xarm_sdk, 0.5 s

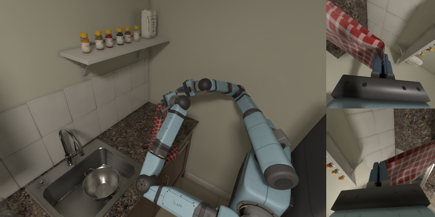R 615 -256 1424, 88 0 -47, -47 0 -88, 3. L 620 -81 1423, 80 -42 -42, 46 0 89, 3. Camera 200 655 1921, 42 -72 -54, -84 -53 6
right.set_servo_cartesian([615.1, -255.5, 1424.2, -117.9, 0.3, -90.1])
right.set_gripper_position(24)
left.set_servo_cartesian([619.7, -81.5, 1423.1, 115.3, 11.4, 67.6])
left.set_gripper_position(31)

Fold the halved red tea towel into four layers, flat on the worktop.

right.set_servo_cartesian([615.3, -255.5, 1474.5, -117.9, 0.3, -90.1])
right.set_gripper_position(4)
left.set_servo_cartesian([619.8, -81.0, 1473.2, 115.3, 11.4, 67.6])
left.set_gripper_position(0)
